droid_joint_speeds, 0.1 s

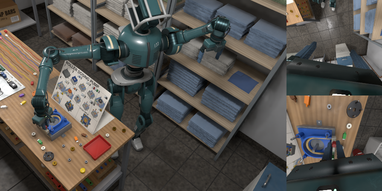R joints 98 104 -111 84 -91 77 -62, 263 -653 978, 0 0 -100, 68 -74 0, 14. L joints 142 41 -102 84 128 -115 48, 397 232 1390, 0 0 -100, 0 100 0, 110. Torso joints 493. Base. Camera 1213 -626 2206, -59 36 -72, 40 91 12

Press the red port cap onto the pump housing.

[-0.04, -0.02, -0.06, -0.02, 0.03, -0.10, 0.00, 0.93, 0.00, 0.00, 0.00, 0.00, 0.00, 0.00, 0.00, 0.00, 0.000, 0.000, 0.000, 0.00]
